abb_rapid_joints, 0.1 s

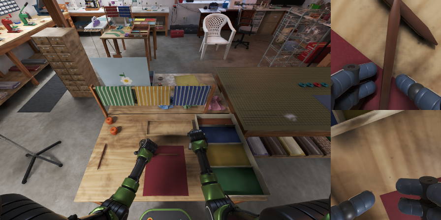R joints -7 4 91 -15 -58 -156, 556 -189 76, 0 1 -100, -97 23 0, 22, tips 0 -20 130, 12 19 131, -12 19 131. L joints -19 3 83 -35 -64 -116, 514 132 18, 0 0 -100, 82 57 0, 21, tips 0 20 145, 12 -19 146, -12 -19 146. Torso joints 736. Base. Head 0 48. Camera 112 0 941, 67 0 -74, 0 -100 0
T_ROB_R: MoveAbsJ [-6.6,3.9,91.3,-14.7,-57.6,-156.4], vmax, fine, tool0;
T_ROB_R: g_MoveTo 21.6;
T_ROB_R: Set_thumb [0.0,-19.9,130.0];
T_ROB_R: Set_index [11.5,18.6,131.1];
T_ROB_R: Set_middle [-11.5,19.1,131.1];
T_ROB_L: MoveAbsJ [-19.0,3.0,82.6,-35.2,-64.1,-116.4], vmax, fine, tool0;
T_ROB_L: g_MoveTo 21.2;
T_ROB_L: Set_thumb [0.0,19.7,145.2];
T_ROB_L: Set_index [11.5,-18.7,146.4];
T_ROB_L: Set_middle [-11.5,-18.6,146.3];
Set_torso [736.3];
Set_base [0.0,0.0,0.0];
Set_head [-0.1,47.9];

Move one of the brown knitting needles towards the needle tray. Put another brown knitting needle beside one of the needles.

T_ROB_R: g_MoveTo 21.8;
T_ROB_R: Set_index [11.5,17.9,131.1];
T_ROB_R: Set_middle [-11.5,19.6,131.0];
T_ROB_L: g_MoveTo 13.1;
T_ROB_L: Set_thumb [0.0,15.7,145.2];
T_ROB_L: Set_index [11.5,-14.8,146.4];
T_ROB_L: Set_middle [-11.5,-14.7,146.3];
Set_base [0.1,0.0,0.0];
Set_head [-0.3,48.0];
